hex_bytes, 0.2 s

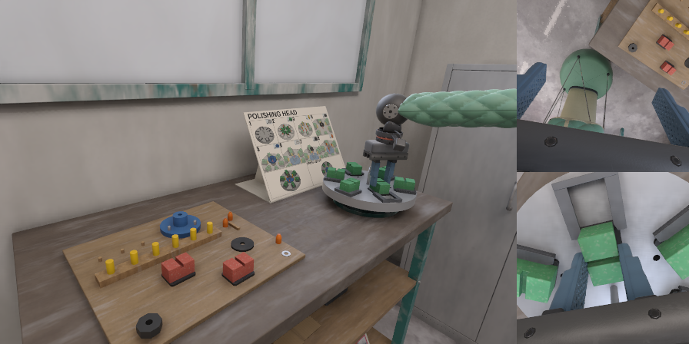R 370 302 806, 0 100 0, -99 0 -15, 32. L -282 -130 251, 0 100 0, 46 0 89, 110. Camera 401, 1 33 94, 100 -4 0

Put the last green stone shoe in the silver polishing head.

8E58047F8800800800D217FB7FC7FD800800800000
